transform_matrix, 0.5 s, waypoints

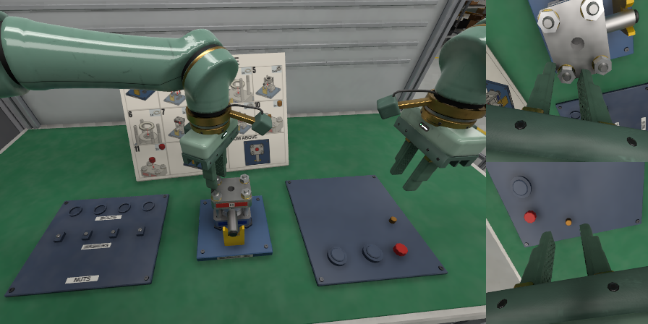R 469 -295 142, 0 0 -100, 100 8 0, 30. L 494 51 116, 0 0 -100, -91 42 0, 26. Base. Camera 184 0 431, 75 0 -67, 0 -100 0
right matrix: -0.081 0.997 -0.001 0.469 0.997 0.081 0.000 -0.295 0.001 -0.001 -1.000 0.142; gripper: 0.030
left matrix: -0.419 -0.908 0.000 0.494 -0.908 0.419 -0.001 0.051 0.001 -0.001 -1.000 0.116; gripper: 0.026
base: 0.000 0.000 0.000

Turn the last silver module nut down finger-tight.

right matrix: -0.082 0.997 -0.002 0.469 0.997 0.082 0.002 -0.295 0.002 -0.001 -1.000 0.142
left matrix: 0.185 -0.983 0.000 0.494 -0.983 -0.185 -0.009 0.052 0.009 0.002 -1.000 0.116
